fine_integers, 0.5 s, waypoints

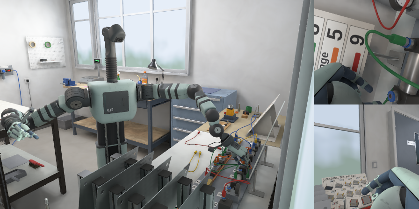R 446 -388 318, 56 72 -41, 81 -38 46, 17, tips 12 19 105, 13 60 105, 5 37 62, -8 34 55. L 617 486 93, 0 40 -92, -94 -31 -14, 10, tips 13 -24 105, 13 -55 105, 5 -37 62, -8 -34 56. Base. Camera 1324 -254 632, -89 38 -25, 39 92 -1
44640,-38821,31840,-18743,-16218,-15742,1692,1229,1883,10472,1256,5982,10544,547,3690,6189,-810,3407,5532,61660,48601,9257,-22761,16055,3313,991,1258,-2351,10458,1273,-5512,10526,545,-3691,6244,-818,-3391,5580,0,0,0

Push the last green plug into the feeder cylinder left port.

44632,-38764,31865,-18752,-16227,-15732,1667,1220,1858,10479,1198,5989,10499,544,3698,6209,-812,3405,5542,62020,49783,9355,-24520,16464,1465,1026,1307,-2323,10472,1307,-5562,10525,541,-3685,6247,-820,-3390,5590,-1,10,1
